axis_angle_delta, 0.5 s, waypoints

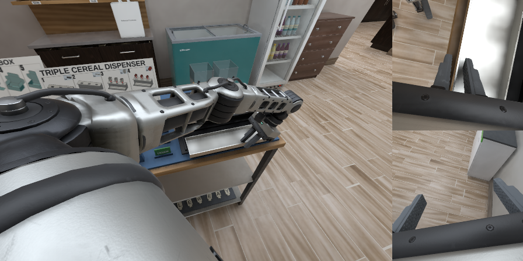R 413 -356 461, 77 -36 -53, -18 -92 36, 110. L 510 187 44, -42 27 -87, 50 87 3, 20. Base. Head 45 46. Camera 97 56 511, 49 49 -72, 71 -71 0

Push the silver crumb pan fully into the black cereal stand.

right position: 0.1 0.1 0.0
left position: -1.8 0.9 0.2; rotation: 0.31 -0.93 -0.22 16.6
base: 0.0 0.0 0.0
